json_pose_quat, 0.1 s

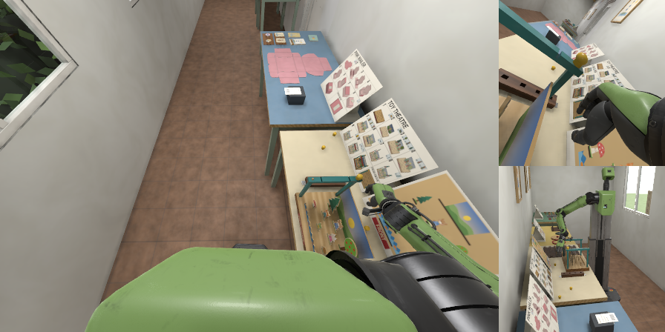R 377 -499 955, 14 -21 -97, 94 -27 19, 34, tips 15 23 125, 24 71 126, 6 71 125, -10 40 66. Base. Camera 118 2 1629, 51 2 -86, 3 -100 0
{"arm": {"position": [0.377, -0.499, 0.955], "rotation": [0.124, 0.797, 0.591, -0.007], "gripper": 0.034, "thumb": [0.015, 0.023, 0.125], "index": [0.024, 0.071, 0.126], "middle": [0.006, 0.071, 0.125], "ring": [-0.010, 0.040, 0.066]}, "base": [0.000, 0.000, 0.000]}

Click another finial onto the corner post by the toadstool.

{"arm": {"position": [0.356, -0.511, 0.935], "rotation": [0.110, 0.764, 0.636, 0.010], "middle": [0.006, 0.072, 0.126]}}
